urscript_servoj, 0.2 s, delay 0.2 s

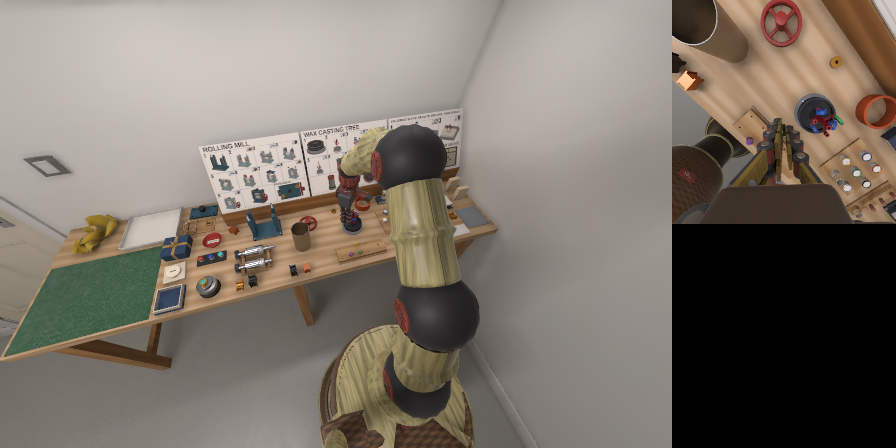R joints 6 19 26 88 0 47 -55, 622 -62 143, 0 0 -100, 75 -66 -1, 4. Torso joints 255. Camera 50 168 890, 59 -19 -79, -30 -95 0
servoj([0.1078, 0.3346, 0.4510, 1.5387, 0.0049, 0.8174, -0.9654])
rq_move(248)
set_torso([0.255])

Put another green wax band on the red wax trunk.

servoj([0.1511, 0.4189, 0.4021, 1.4185, 0.0029, 0.8930, -0.6595])
rq_move(254)
